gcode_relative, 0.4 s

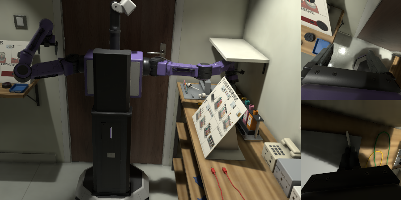R 186 -792 38, -35 -21 -91, -87 -29 41, 4. L 257 449 252, 41 14 -90, 19 -98 -7, 94. Base. Camera -1715 -136 828, 91 -5 -41, -3 -100 5

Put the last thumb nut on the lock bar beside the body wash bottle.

T1 G91 G1 X-0.3 Y0.2 Z-1.8 A0.0 B0.0 C0.0 S0.0
